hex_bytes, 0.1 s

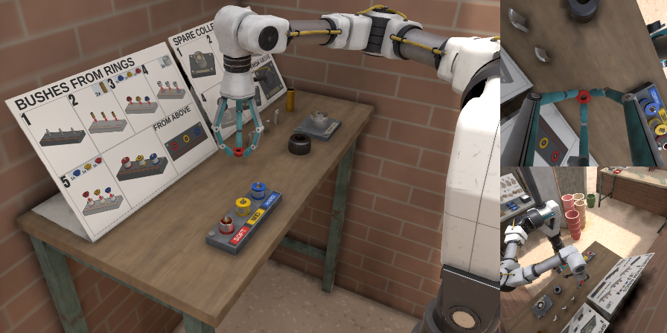R -27 521 888, 0 100 0, -3 0 -100, 26, tips 0 -19 199, 17 10 200, -16 10 200. Base. Camera 573, 0 54 84, 100 0 0

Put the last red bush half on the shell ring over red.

80284577C800800800EEF800800800800800800800800800800800800
